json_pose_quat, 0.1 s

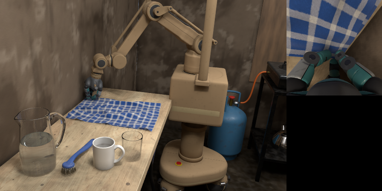R 603 344 29, 28 4 -96, 96 -4 28, 12, tips 0 -18 119, 12 7 121, -15 9 123. Camera -14 1713 592, 20 -91 -35, -97 -23 4
{"arm": {"position": [0.603, 0.344, 0.029], "rotation": [0.084, 0.713, 0.687, 0.114], "gripper": 0.012, "thumb": [0.000, -0.018, 0.119], "index": [0.012, 0.007, 0.121], "middle": [-0.015, 0.009, 0.123]}}

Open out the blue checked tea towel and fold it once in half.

{"arm": {"position": [0.603, 0.344, 0.024], "rotation": [0.084, 0.713, 0.687, 0.113], "index": [0.015, 0.009, 0.122], "middle": [-0.015, 0.009, 0.122]}}
